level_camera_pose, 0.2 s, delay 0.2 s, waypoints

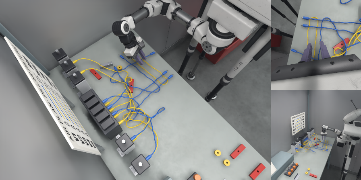R 11 836 531, 45 86 -23, -45 -1 -89, 26. Base. Camera 1846, -3 92 39, 100 3 0
R503709383545586477455499411026 B500500500

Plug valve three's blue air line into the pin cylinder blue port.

R513714403549586510519500402026
